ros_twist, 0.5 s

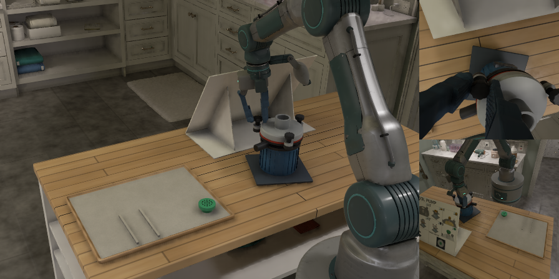R 618 -66 164, -6 -13 -99, -38 -91 14, 25. Camera -511 624 805, 80 -37 -48, -41 -91 2

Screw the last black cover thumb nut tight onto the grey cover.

twist: {linear: {x: -0.015, y: 0.019, z: -0.001}, angular: {x: -0.02, y: -0.01, z: -2.14}}
gripper: {position: 0.011}
